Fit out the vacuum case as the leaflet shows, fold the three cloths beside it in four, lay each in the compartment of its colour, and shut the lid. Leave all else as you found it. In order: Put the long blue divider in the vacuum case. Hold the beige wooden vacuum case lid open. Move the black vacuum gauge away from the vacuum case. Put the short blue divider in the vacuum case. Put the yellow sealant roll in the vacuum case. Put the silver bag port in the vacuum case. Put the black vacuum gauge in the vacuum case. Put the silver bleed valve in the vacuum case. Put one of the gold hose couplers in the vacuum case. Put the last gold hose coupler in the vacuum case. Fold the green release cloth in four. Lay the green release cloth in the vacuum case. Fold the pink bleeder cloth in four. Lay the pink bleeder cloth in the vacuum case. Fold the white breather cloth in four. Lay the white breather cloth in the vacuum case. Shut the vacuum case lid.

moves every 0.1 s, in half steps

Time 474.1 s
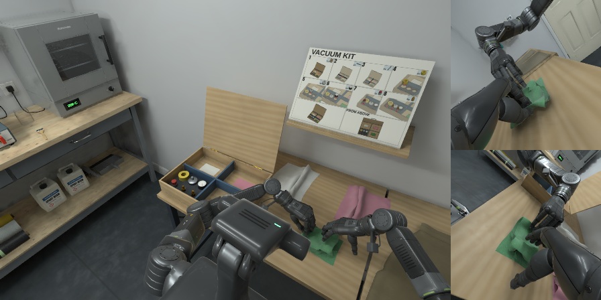C537 R591712381502600499420502560094t515492624i521601626m504602625r487601621l473599605e616672293 L567718399533591476430540559000t514464625i520450625m504450626r487453622l473451609e463696407

R490504506
R490502506
R490502504
R490502504500498500500
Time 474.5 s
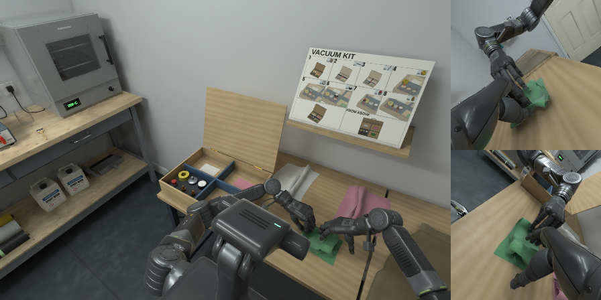C537 R589713382502600499420502560094t515492624i521601626m504602625r487601621l473599605e616673294 L567718399533591476430540559000t514464625i520450625m504450626r487453622l473451609e463696407

R492506504
R494508502
R496510500
R498510498
